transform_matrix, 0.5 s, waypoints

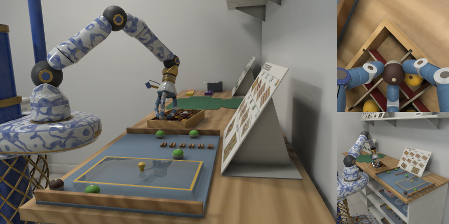R 455 213 49, -8 -47 -88, -2 88 -47, 29, tips 0 -22 146, 21 11 147, -19 11 146. Base. Camera 729 -1019 307, -20 96 -19, 98 19 -4
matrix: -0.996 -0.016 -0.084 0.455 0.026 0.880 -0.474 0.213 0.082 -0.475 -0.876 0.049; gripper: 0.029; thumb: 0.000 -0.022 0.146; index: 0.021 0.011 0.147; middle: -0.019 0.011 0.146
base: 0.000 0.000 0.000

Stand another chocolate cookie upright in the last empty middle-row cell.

matrix: -0.996 0.018 -0.086 0.463 0.052 0.908 -0.417 0.215 0.070 -0.420 -0.905 0.072; gripper: 0.014; thumb: 0.000 -0.019 0.145; index: 0.015 0.007 0.144; middle: -0.015 0.010 0.145
